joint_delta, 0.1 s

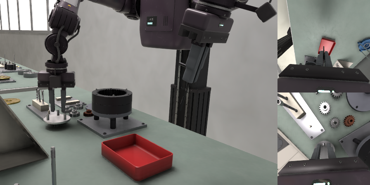R joints 101 5 -129 74 -56 20 -77, 541 -40 53, 0 0 -100, -86 51 0, 22. L joints 142 71 -143 91 -80 29 24, 460 428 222, 4 -26 -97, 99 14 0, 5. Torso joints 781. Base. Camera 855 725 293, -64 -74 -22, -76 65 4

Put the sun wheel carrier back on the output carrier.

R485502505489500493490497 L498501499500503499501495 T502 B500500500
